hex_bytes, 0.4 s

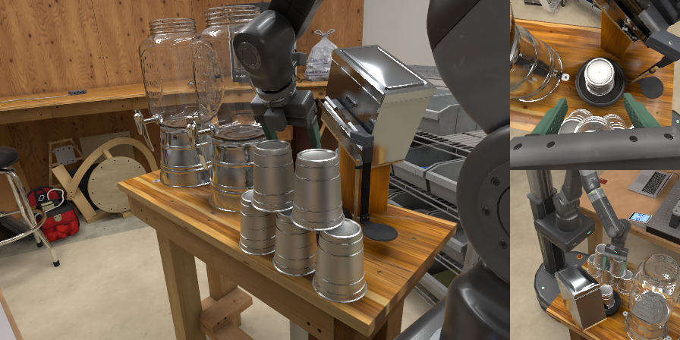R 70 194 663, 26 88 40, 84 0 -54, 83. Camera 410, -2 35 94, 100 6 0

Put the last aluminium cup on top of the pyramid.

9C786FAD77D27518853E0
